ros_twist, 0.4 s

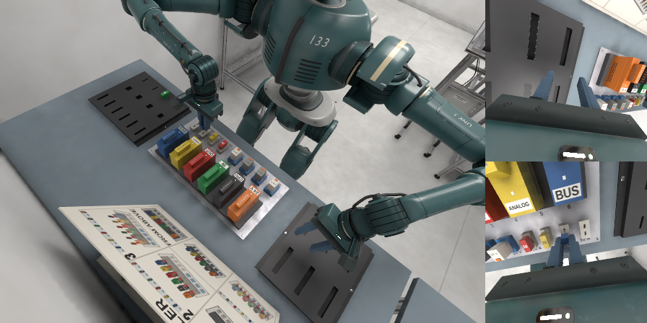R 326 -124 43, 0 0 -100, 0 -100 0, 12. L 408 330 63, 26 -33 -91, 0 -94 34, 46. Base. Camera 689 272 668, -46 -29 -84, -66 74 11

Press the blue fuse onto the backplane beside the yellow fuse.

right_twist: {linear: {x: -0.001, y: -0.001, z: -0.012}, angular: {x: 0.00, y: 0.00, z: 0.00}}
right_gripper: {position: 0.000}
left_twist: {linear: {x: 0.000, y: 0.000, z: 0.000}, angular: {x: 0.00, y: 0.00, z: 0.00}}
left_gripper: {position: 0.046}
cmd_vel: {linear: {x: 0.000, y: 0.000}, angular: {z: 0.000}}
